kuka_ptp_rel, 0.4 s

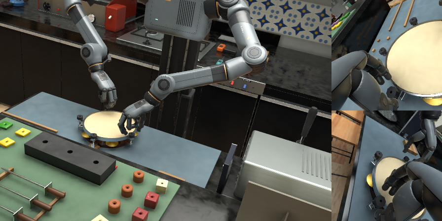R joints 33 84 -87 129 30 -16 22, 368 -182 93, -1 0 -100, 50 87 0, 39, tips 17 19 124, 26 74 124, 6 74 124, -13 40 66. L joints 49 44 -83 102 33 -37 39, 515 -2 93, 0 1 -100, -65 76 1, 39, tips 17 -19 123, 26 -74 125, 6 -75 124, -13 -40 67. Torso joints 939. Base. Camera 1590 373 815, -85 -20 -48, -30 94 14

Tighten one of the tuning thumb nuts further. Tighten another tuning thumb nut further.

R: PTP_REL {A1 0.27, A2 -0.16, A3 -0.55, A4 -0.29, A5 0.17, A6 0.40, A7 -0.62}
R: GRIP(38.6)
L: PTP_REL {A1 -0.23, A2 -0.30, A3 0.06, A4 -0.41, A5 -0.30, A6 -0.02, A7 0.19}
L: GRIP(38.8)
